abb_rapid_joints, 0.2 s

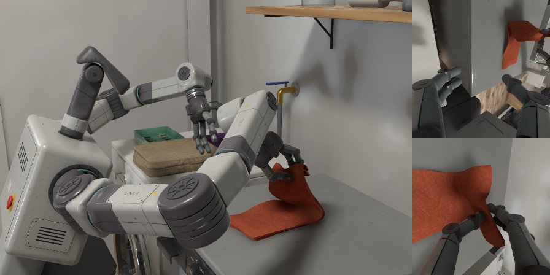R joints 145 67 -96 113 -98 74 -138, 666 -255 121, 67 6 -74, 74 7 67, 5, tips 0 0 144, 12 17 152, -12 28 146. L joints 126 49 -82 99 -57 75 -37, 578 57 136, 0 -60 -80, 0 -80 60, 74, tips 0 46 146, 12 -44 147, -12 -44 147. Torso joints 64. Camera -7 -1327 578, 37 89 -27, 92 -39 -2
T_ROB_R: MoveAbsJ [144.5,67.2,-96.4,113.1,-98.2,73.7,-137.5], vmax, fine, tool0;
T_ROB_R: g_MoveTo 5.3;
T_ROB_R: Set_thumb [0.0,0.0,143.9];
T_ROB_R: Set_index [11.5,17.3,152.0];
T_ROB_R: Set_middle [-11.5,27.7,145.9];
T_ROB_L: MoveAbsJ [126.3,49.2,-82.3,99.5,-56.7,75.4,-37.4], vmax, fine, tool0;
T_ROB_L: g_MoveTo 73.5;
T_ROB_L: Set_thumb [0.0,46.5,145.5];
T_ROB_L: Set_index [11.5,-44.1,146.6];
T_ROB_L: Set_middle [-11.5,-44.2,146.7];
Set_torso [63.9];

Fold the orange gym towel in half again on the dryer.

T_ROB_R: MoveAbsJ [143.8,72.4,-96.5,120.1,-99.8,73.9,-135.7], vmax, fine, tool0;
T_ROB_R: g_MoveTo 0.0;
T_ROB_R: Set_thumb [0.0,26.9,125.4];
T_ROB_R: Set_index [11.5,-23.6,131.1];
T_ROB_R: Set_middle [-11.5,13.1,140.9];
T_ROB_L: MoveAbsJ [123.0,54.9,-80.9,99.5,-54.0,75.3,-43.6], vmax, fine, tool0;
T_ROB_L: g_MoveTo 71.1;
T_ROB_L: Set_thumb [0.0,45.8,145.5];
T_ROB_L: Set_index [11.5,-43.4,146.6];
T_ROB_L: Set_middle [-11.5,-43.4,146.7];
